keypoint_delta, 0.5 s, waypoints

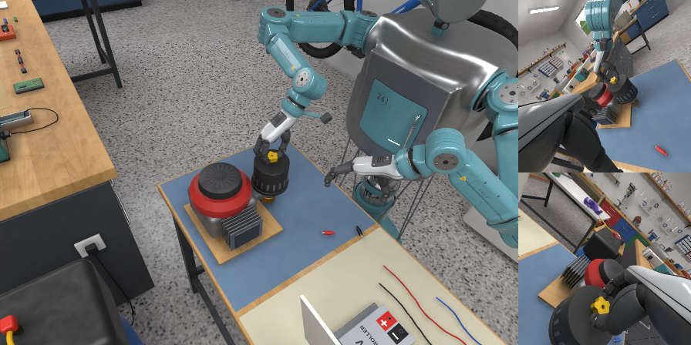R 64 638 673, 0 100 0, -87 1 -49, 26, tips 16 26 124, 21 66 126, 4 67 125. L 257 592 514, -10 99 3, 94 11 -32, 96, tips 15 21 118, 21 -115 119, 4 -116 120. Base. Camera 846, 3 72 69, 100 -4 0

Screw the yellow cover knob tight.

R499501502486501460515500541t500507499i500494499m500497499 L500501500500500500500499500t500499500i500500499m500500500 B500500500
